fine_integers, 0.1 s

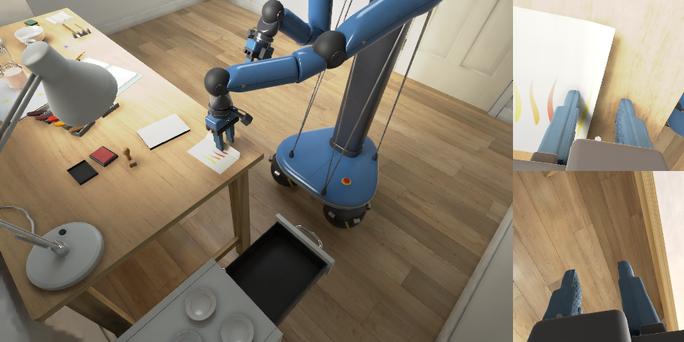R 389 -224 314, 50 -1 -87, 86 -14 50, 38. L 631 -86 247, 0 0 -100, -100 -10 0, 37. Camera 1037 473 924, -45 -46 -77, -71 70 0
38889,-22409,31422,20692,17946,5425,3785,63134,-8550,24702,-23263,21074,-22,3740

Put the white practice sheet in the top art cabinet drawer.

38909,-22404,31414,20694,17949,5423,3784,63075,-8611,24573,-23268,21086,4,44
